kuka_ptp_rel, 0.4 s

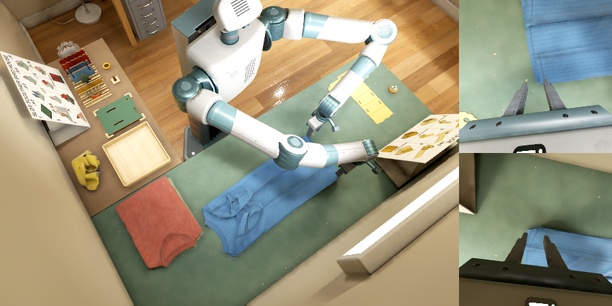R joints 93 -8 -116 54 108 -71 68, 690 107 91, -1 0 -100, -17 -98 0, 43. L joints 96 38 -117 126 -100 68 -100, 467 169 80, 0 0 -100, -17 -98 0, 43. Torso joints 730. Base. Camera 608 -575 1452, -24 26 -94, 72 70 1

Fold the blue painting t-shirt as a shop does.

R: PTP_REL {A1 -1.38, A2 -1.87, A3 0.09, A4 -3.47, A5 -0.15, A6 -0.56, A7 1.25}
L: PTP_REL {A1 -0.28, A2 -0.61, A3 -0.03, A4 0.18, A5 -0.35, A6 -0.07, A7 -2.25}
